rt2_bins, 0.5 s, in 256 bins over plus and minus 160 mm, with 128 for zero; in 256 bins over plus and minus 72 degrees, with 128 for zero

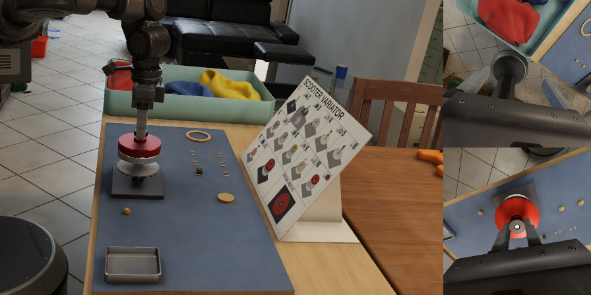R 287 -563 155, 0 0 -100, 46 89 0, 30. L 386 -28 324, 0 0 -100, 0 -100 0, 110. Base. Camera -190 -1580 623, 52 75 -40, 85 -52 13

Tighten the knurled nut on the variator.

0 128 128 128 128 128 129 150 128 128 128 128 128 128 0 128 128 128
